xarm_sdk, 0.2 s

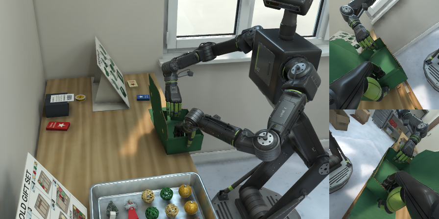R 441 -167 856, 4 0 -100, -3 100 0, 31, tips 15 23 124, 21 69 126, 4 70 125, -13 70 121, -27 72 109. L 439 77 846, 0 -2 -100, -7 100 -2, 15, tips 16 -34 123, 21 -64 125, 4 -65 124, -12 -64 121, -28 -63 109. Base. Camera 806 1357 1791, -17 -85 -51, -98 19 2
right.set_servo_cartesian([440.7, -167.0, 855.6, 179.8, 2.1, -178.1])
right.set_gripper_position(276)
right.move_thumb(15.5, 23.4, 123.9)
right.move_index(21.3, 69.5, 125.7)
right.move_middle(4.3, 69.6, 125.0)
right.move_ring(-12.7, 70.2, 121.4)
right.move_little(-27.4, 72.0, 109.3)
left.set_servo_cartesian([439.5, 77.1, 846.3, -179.0, 0.1, -176.0])
left.set_gripper_position(135)
left.move_thumb(15.5, -34.0, 122.7)
left.move_index(20.5, -63.9, 124.6)
left.move_middle(4.3, -64.5, 124.5)
left.move_ring(-12.2, -64.0, 120.5)
left.move_little(-27.7, -63.2, 109.1)
base.move(0.0, 0.0, 0.0)

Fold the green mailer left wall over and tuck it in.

right.set_servo_cartesian([442.6, -165.9, 855.5, 179.8, 2.1, -178.1])
right.move_thumb(15.4, 23.6, 123.9)
right.move_index(21.3, 69.4, 125.7)
right.move_middle(4.3, 69.2, 125.3)
right.move_ring(-12.7, 70.3, 121.3)
right.move_little(-27.5, 72.2, 109.3)
left.set_servo_cartesian([438.9, 77.6, 843.5, -179.1, 0.0, -176.0])
left.set_gripper_position(6)
left.move_thumb(18.5, -55.1, 114.6)
left.move_index(20.1, -49.5, 119.6)
left.move_middle(4.3, -58.3, 121.9)
left.move_ring(-12.0, -61.3, 119.7)
left.move_little(-27.7, -63.7, 109.1)
base.move(-0.1, 0.1, 0.0)
